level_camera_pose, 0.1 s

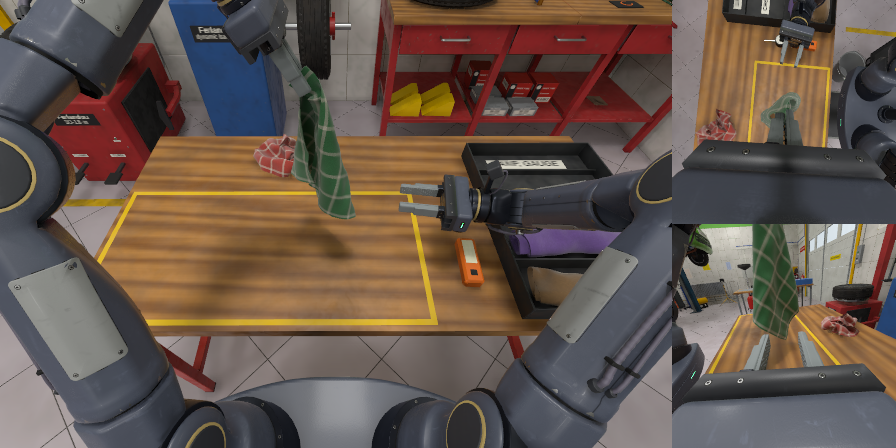R 141 471 432, -98 4 17, 17 0 98, 40. L -51 238 443, 47 88 0, 0 0 -100, 2. Base. Head 0 52. Camera 616, 0 79 61, 100 0 0
R535618358402504517517500598040 L487559361547588500500500400002 B500500500 E500500

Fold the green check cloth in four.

L487559361547588500500500400000
